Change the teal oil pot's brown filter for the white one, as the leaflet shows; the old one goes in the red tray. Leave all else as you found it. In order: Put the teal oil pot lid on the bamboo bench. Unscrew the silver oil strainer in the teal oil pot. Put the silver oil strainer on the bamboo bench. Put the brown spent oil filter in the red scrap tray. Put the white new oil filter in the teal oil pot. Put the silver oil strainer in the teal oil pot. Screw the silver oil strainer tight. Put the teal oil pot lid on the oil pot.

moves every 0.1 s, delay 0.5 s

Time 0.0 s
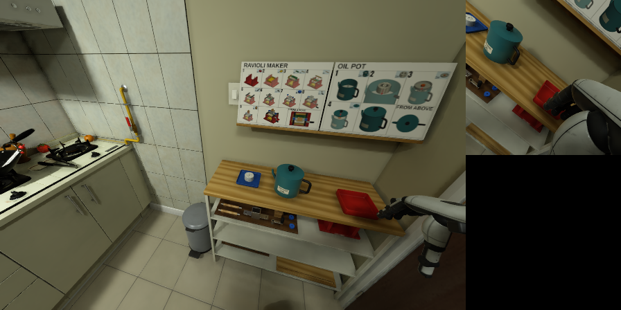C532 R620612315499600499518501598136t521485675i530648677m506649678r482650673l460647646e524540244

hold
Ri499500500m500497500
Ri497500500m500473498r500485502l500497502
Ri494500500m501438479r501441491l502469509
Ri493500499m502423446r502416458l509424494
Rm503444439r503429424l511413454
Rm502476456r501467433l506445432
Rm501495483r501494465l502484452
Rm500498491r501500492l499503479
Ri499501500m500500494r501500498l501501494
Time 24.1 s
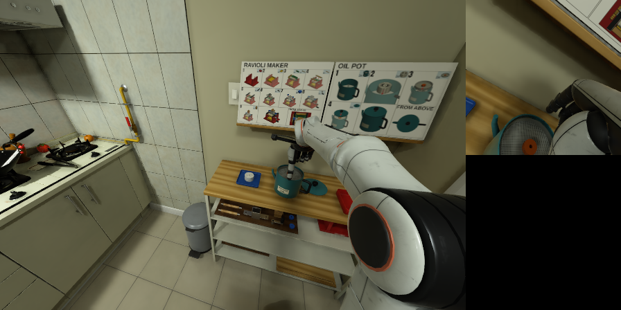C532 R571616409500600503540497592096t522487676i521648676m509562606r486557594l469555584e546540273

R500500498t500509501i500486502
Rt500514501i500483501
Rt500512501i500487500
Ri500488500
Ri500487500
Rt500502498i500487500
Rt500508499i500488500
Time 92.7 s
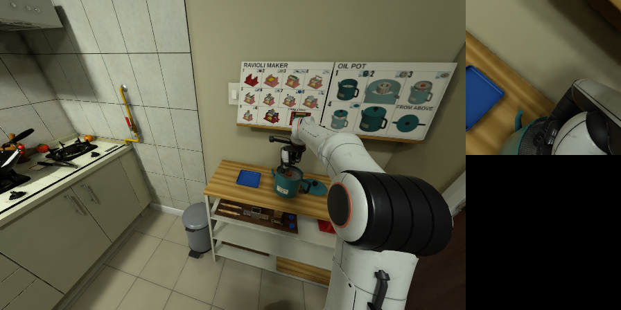C532 R566626416497599485518515597000t530562614i525562675m509562606r486557594l469555585e549548291

R505507487i499502501
Ri500498499
Ri500494498
Ri501494498
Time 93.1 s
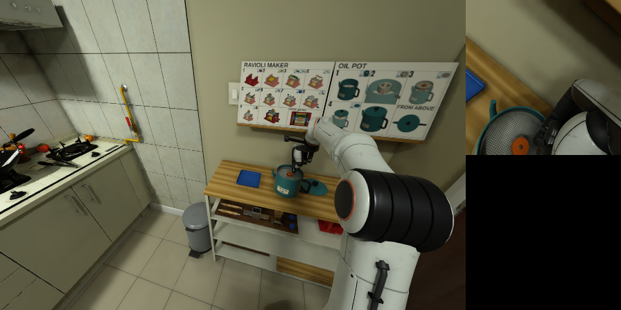C532 R580625410496599487518514597000t530562614i524570677m509562606r486557594l469555585e553546286

R502507494i501494498
R498506487i501494498
R494506481i500499500
R488505480i500499500
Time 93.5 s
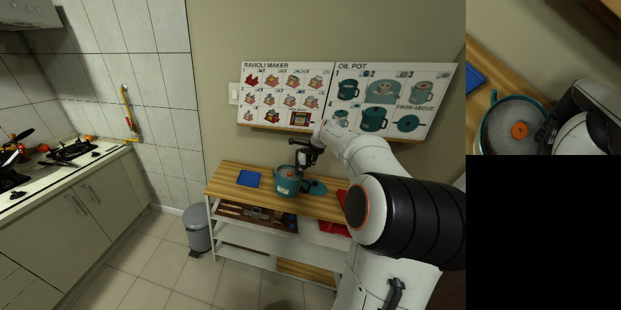C532 R581625408496599487518513597000t530562614i524572677m509562606r486557594l469555585e552545284

R485504482i500497499
R488501487i501493497
R494494494499500500500i501493497
R496488504502505499500i500498499
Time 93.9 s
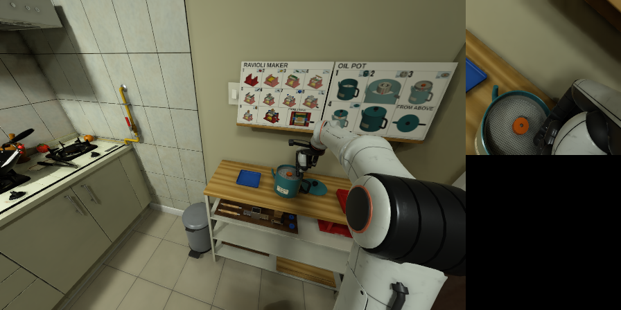C532 R580626404496599487518514597000t530562614i525566676m509562606r486557594l469555585e551543281

R494486510506510498500i499504502
R492486513508512498500i499507503
R491487514508512497500
R491488513508511497500i500502501
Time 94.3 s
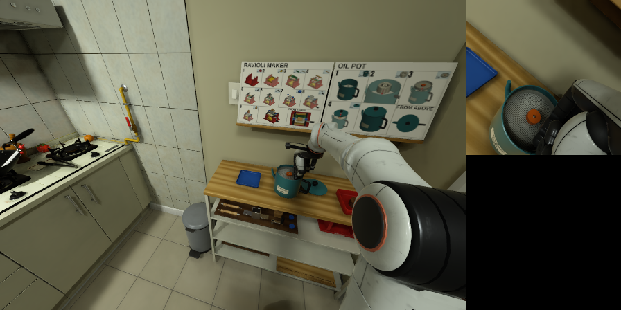C532 R575625399497599486518514597000t530562614i526562674m509562606r486557594l469555585e549542276

R492490510506509498500
R496494505504505499500
Ri500501500
hold
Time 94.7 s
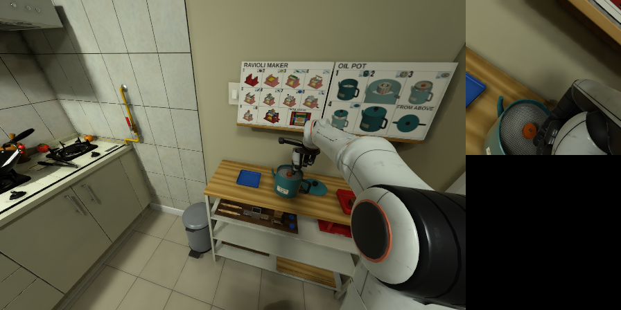C532 R572619405498600497535504594000t530562614i525567676m509562606r486557594l469555585e547541274

R500499499
hold
Rt500501511i498512503
Rt497489541i496538506
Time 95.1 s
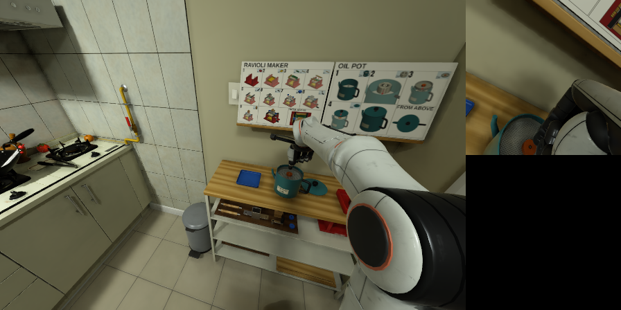C532 R570617409500600503543497590000t530562614i525567677m509562606r486557594l469555585e545541273

Rt493455560i496561503
Rt493429548i498557498l501500500
Rt495438522i500537496
Rt498465502i501522495
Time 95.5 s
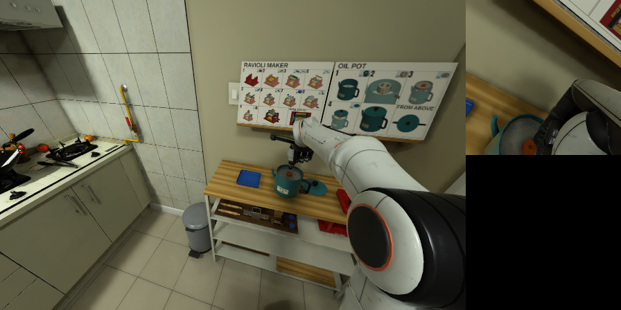C532 R570617409500600503543497590000t530563614i525569677m509562606r486557594l469555585e545541273

Rt499486497
hold
hold
hold
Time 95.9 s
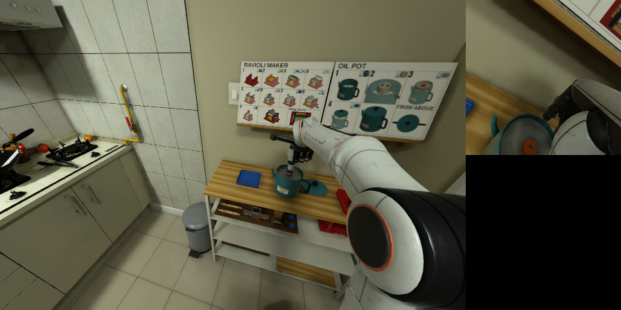C532 R570617409500600503543497590080t522499678i521637679m509562606r486557594l469555585e545541273

hold
hold
R515496498500499500500t500507502i500493502
R531493498500497500500t500512502i500487502
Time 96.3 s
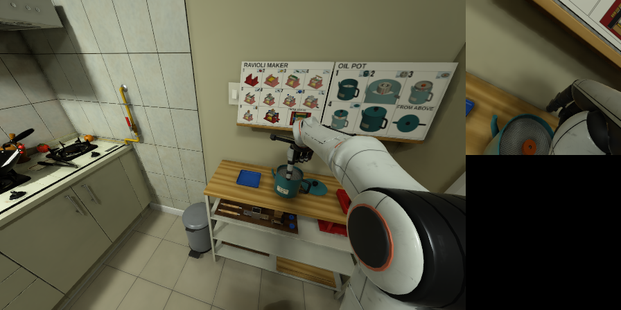C532 R570617409500600503543497590098t521485675i522648676m509562606r486557594l470555585e545541273

R544496501500496500500t500516501i500484501
R550504505500494500500i500488500
R550515508500493500500t500509499i500490499
R545525508501493500500t500510500i500488500
R539535506501493500500t500513500i500488500
R533539503501494500500t500513500i500487500
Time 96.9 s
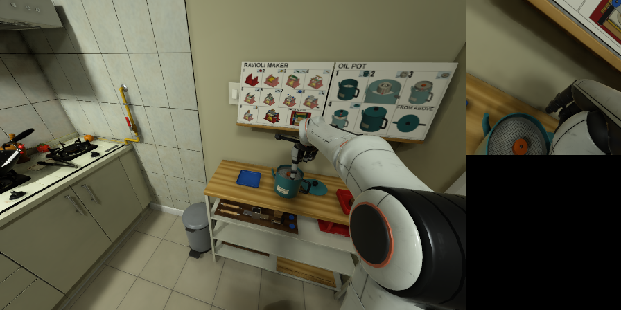C532 R579615409500600503540497592085t522494677i522637679m509562606r486557594l470555585e548541275

R526537500501495499500t500511500i500488500
R518530498501497499500t500510500i500488500
R510518498t500510500i500488500
Rt500509500i500495500
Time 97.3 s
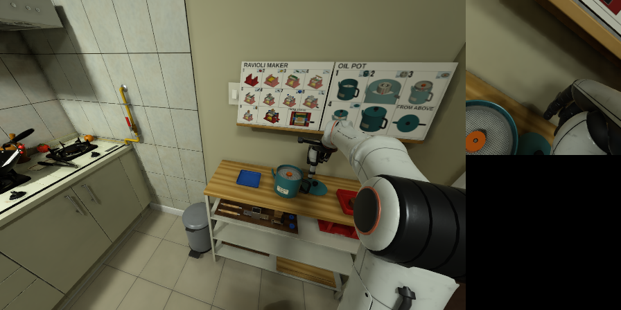C532 R600624412500600502529498596063t522508677i522622678m509562606r486557594l470555585e557546284

Rt500509500i500495500
Rt500501500i500496500m500500499r500500499
Rt500501500i500498500m500501500r500501500
R499501499m500500501
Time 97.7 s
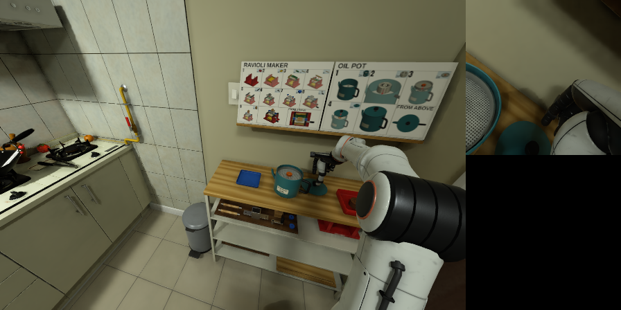C532 R610639413500600502523498597041t522522677i522607678m509562606r486557594l470555585e562549289

R499507499t500507499i500495499m500500499r500500499l501501499
R499514499t500502500i499499500m500500501r500499500l501500500
R499516499t500503500i500497500m500500499
R500511499501500500500t499500500i499502500m500500501r500500501
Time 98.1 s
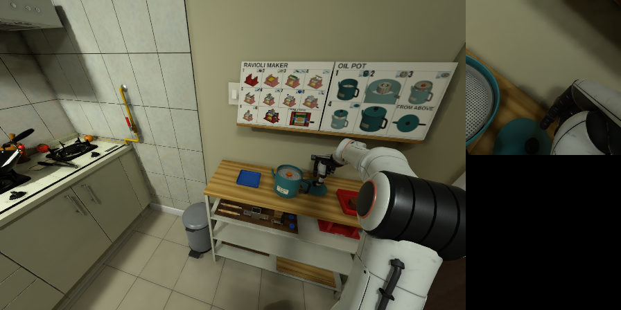C532 R610639413500600502523498597030t522530677i522600678m509562605r486557594l470555585e562549289

R500505499
hold
hold
Rt501502500i500498500
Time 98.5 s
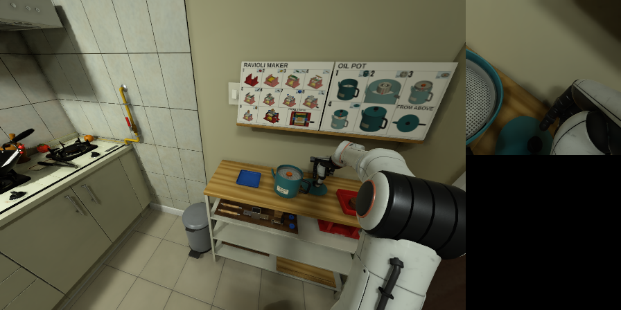C532 R610644413500600502523498597026t522533676i522599678m509562605r486557594l470555584e562549290

Rt501504500i500496500
hold
Rt500503500i500496500
Rt500503500i500496500
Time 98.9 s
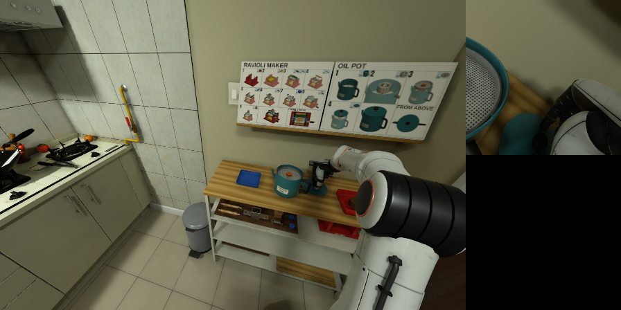C532 R610646413500600503523497597026t521534676i521599678m509562605r486557594l470555585e562550290

Ri500496500
Rt500503500i500496500
Rt500503500i500496500
Rt500503500i500496500
Rt500503500i500496500
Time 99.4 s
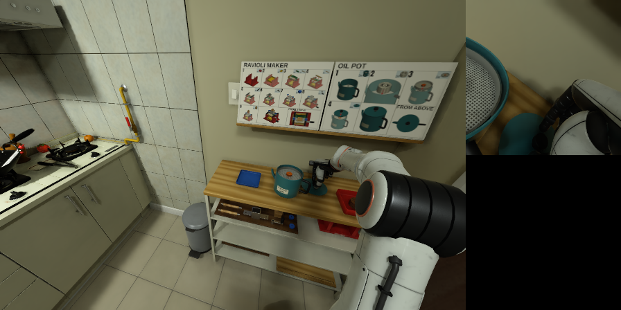C532 R610646413500600503523497597019t522538676i522595678m509562605r486557594l470555585e562550290

Rt500503500i500495500
Rt499499500i500495500
R500498499t499500500i500499500
R500493498t500506499i501494498m500500498r500500498l500501499
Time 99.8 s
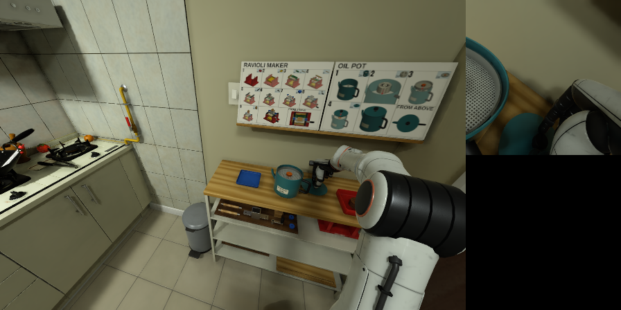C532 R610646413500600503523497597014t522541676i522591678m509562605r486557594l470555585e562550290

R500488498t501514497i501489496m500499495r500500496l500500496
R500485499t502517495i502486495r500500496l501500496
R500486500m500500495r500500496l501501496
R500490500t501516496i502486496m500500495r500500496l501501496
